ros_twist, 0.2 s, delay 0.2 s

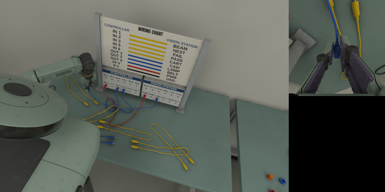R 682 111 81, 12 13 -99, -74 67 0, 12. Base. Camera -104 -335 1041, 66 8 -75, 25 -96 12

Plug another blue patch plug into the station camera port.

twist: {linear: {x: -0.012, y: -0.191, z: 0.050}, angular: {x: -0.01, y: 0.00, z: -0.26}}
gripper: {position: 0.000}
cmd_vel: {linear: {x: 0.000, y: 0.000}, angular: {z: 0.00}}
